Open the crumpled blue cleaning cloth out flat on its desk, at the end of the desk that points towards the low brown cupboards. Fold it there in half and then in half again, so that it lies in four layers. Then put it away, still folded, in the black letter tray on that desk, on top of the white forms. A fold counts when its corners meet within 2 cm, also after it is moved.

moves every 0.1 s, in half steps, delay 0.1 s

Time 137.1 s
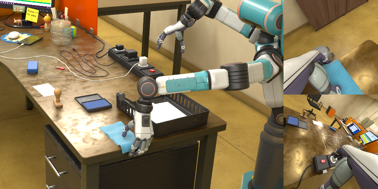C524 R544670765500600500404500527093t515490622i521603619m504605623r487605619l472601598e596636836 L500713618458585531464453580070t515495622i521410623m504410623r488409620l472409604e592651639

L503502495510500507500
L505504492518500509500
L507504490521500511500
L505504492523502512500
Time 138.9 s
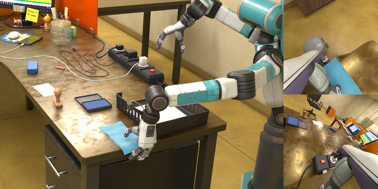C524 R543670765500600500404500527093t515490622i521603619m504605623r487605619l472601598e595636836 L501714616448568551472430566070t515495622i521410623m504410623r488409620l472409604e598657634

L501498498t500497500i500503500m500504500r500502500l500503501
L501496498t500496500i500505500m500505500r500504500l500504501
L502492497t500496500i500505500m500505500l500504501
L503488495t500497500i500506500m500505500r500504500
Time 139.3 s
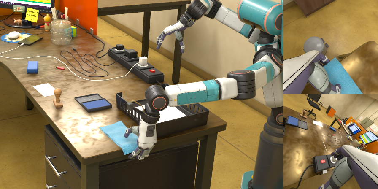C524 R543670765500600500404500527093t515490622i521603619m504605623r487605619l472601598e595636836 L501713616448568551472430565063t515492622i521414623m504413623r488412620l472413605e598657634

L504486493t500497500i500507500m500505500r500504500l500499500
L504488493i500507500m500505500r500504500
L502488494t500497500i500506500m500505500r500504500l500495498
L502488494t500497500i500505500m500505500r500505500
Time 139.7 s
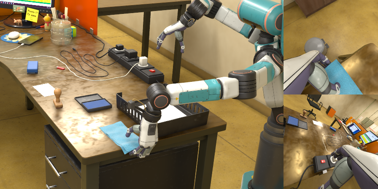C524 R543670765500600500404500527093t515490622i521603619m504605623r487605619l472601598e595636836 L502710614448568551472430565052t515488622i521423623m504420623r488417620l472412605e598656634

L503488495t500497500i500505500m500505500r500505500
L504490493t500497500m500505500r500505500l500495498
L504492493t500497500i500504500m500505500r500505500l500488494
L504492493t500497500i500504500m500505500r500505500
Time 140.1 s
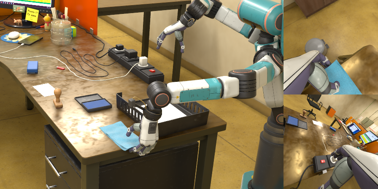C524 R543670765500600500404500527093t515490622i521603619m504605623r487605619l472601598e595636836 L503709613448568551472430565044t515485622i521427623m504425623r488422620l472407602e598656634

L503492495t500497500m500505500r500506500
L502492497t500497500i500504500m500505500r500506500l500496498
L501494498t500497500i501504500m500505500r500506500
L501496498i501504500m500505500r500506500
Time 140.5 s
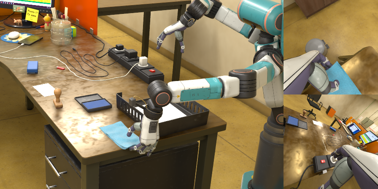C524 R543670765500600500404500527093t515490622i521603619m504605623r487605619l472601598e595636836 L503707612448568551472430565035t515482622i521432623m505431623r488429620l472396597e599656634

L501496498t500498500i500504500m499505500r500506500
L502498497t499497500i500504500m499505500r500506500
L502500497t499496500i500504500m500505500r500506500
L502502497t500496500i500505499m500505500r500506500
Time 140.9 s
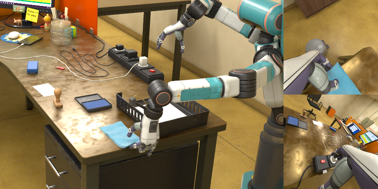C524 R543670765500600500404500527093t515490622i521603619m504605623r487605619l472601598e595636836 L503707611448568551472430565026t515478622i521437623m504438623r488437620l472396596e598656634

L505492492498500499500t500496500i500504499m500505500r500506500
L513474480495500497500t500496500i500504499m500505500r500506500
L518462471492500495500t500496500i500501500m500505500r500506500
R503498499 L518462471490500493500t500496500i500499500m500505500r500506500
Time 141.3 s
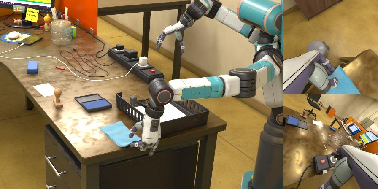C524 R543670765500600500404500527093t515490622i521603619m504605623r487605619l472601598e595636836 L505704608449570550471432567017t515475622i521442622m504444623r488444620l472396596e599655634

L517464470490500493500t500495500m500505500r500506500
L518464469490500493500t500495500i500499500m500505500r500506500
L519464467490500493500t500495500m500505500
L518464469489500495500t500495500i500499500m501500500r500498499
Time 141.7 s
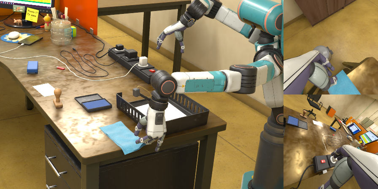C524 R543670765500600500404500527093t515490622i521603619m504605623r487605619l472601598e595636836 L509696601453576544468439572009t515469622i521441622m504450623r488451620l472396596e598652635

L514472478491500496500t500495500m500499500
L507486490495500497500t500496500m500498500
L500496500t500496500i500499501r500499500
Lt500496500i500494501
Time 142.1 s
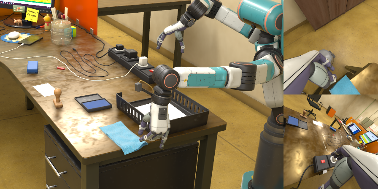C524 R543670765500600500404500527093t515490622i521603619m504605623r487605619l472601598e595636836 L511692597455580540466444575004t515464622i521440622m504449623r488448619l472396596e597649636

R502498501 Lt500496500
Lt500496500
L498508506503500502500t500505500i500503499m500489500r500494499l499529511
L492526516508500505500t500510500i500501500m500486500r500488500l501534511
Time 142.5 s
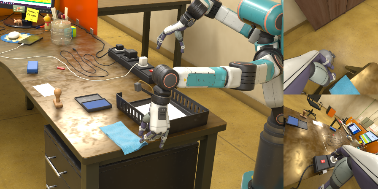C524 R543670765500600500404500527093t515490622i521603619m504605623r487605619l472601598e595636836 L511692597455580540466443575003t515459622i521434623m504449623r488449619l472396597e597649636

L488538523513500509500t500513500i500497500m500489499r500484500l500525508
L487540527513500509500t500513500i500492500m500487500r500490500l501506501
L487540527513500509500t500512500i500490500m500488500r500487500l501497500
L488540526513502509500t500512500i500489500m500486501r500488500l501494499
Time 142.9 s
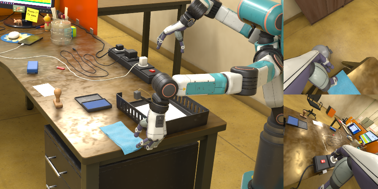C524 R543670765500600500404500527093t515490622i521603619m504605623r487605619l472601598e595636836 L508701604450572548470434569031t515475622i521430624m504430623r488432619l472424607e599654634

L490540522510500507500t500511500i500489499m500489500r500487500l501493499
L490540520505500503500r500491500l500495499
L491536518
L491532518i500499500r500498500
